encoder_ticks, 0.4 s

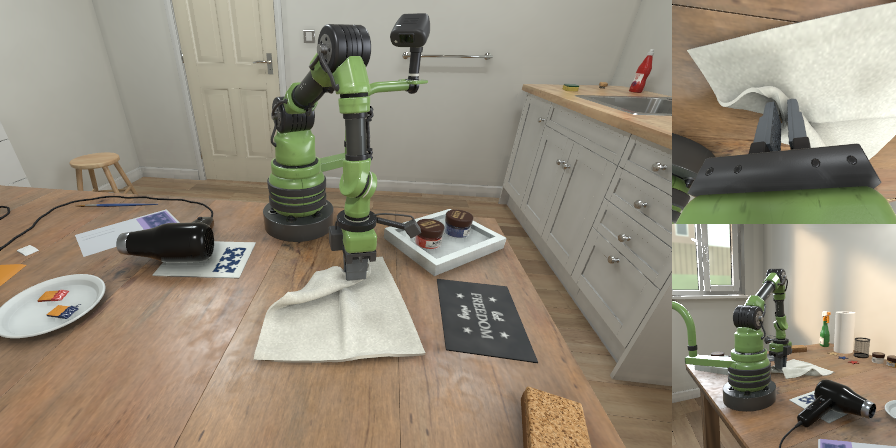R joints 8 54 118 -2 10 106, 273 -40 34, 0 0 -100, 88 -47 0, 12. Camera 669 -383 424, -70 53 -48, 60 80 0
2145,2661,3386,2031,2160,3256,12

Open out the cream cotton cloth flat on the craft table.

2179,2568,3477,2029,2162,3222,37
